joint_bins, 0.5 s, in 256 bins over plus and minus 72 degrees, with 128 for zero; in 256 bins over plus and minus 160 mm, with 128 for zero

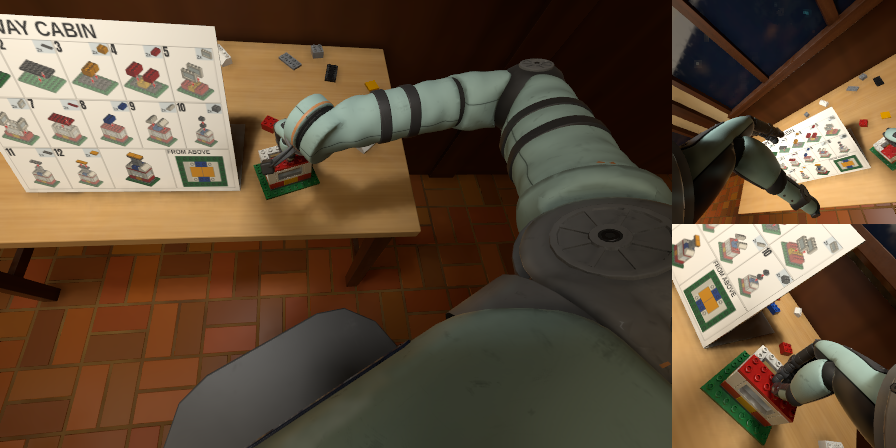R joints 63 61 -68 121 57 -91 113, 501 -177 791, 2 1 -100, 100 -9 2, 0, tips 12 35 103, 17 44 104, 4 45 104. L joints 149 49 -94 100 130 -95 109, 466 4 1180, 0 0 -100, -100 0 0, 81, tips 13 10 103, 18 -89 104, 3 -90 105. Torso joints 182. Base. Head -30 55. Camera 153 -36 1277, 32 -29 -90, -49 -87 10

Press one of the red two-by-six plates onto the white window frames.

129 129 129 129 131 126 128 53 129 125 129 128 131 129 128 129 128 128 128 128 128 128 128 128 255 128 128 128 128 128 128 128 128 128 128 128 128 128 128 128
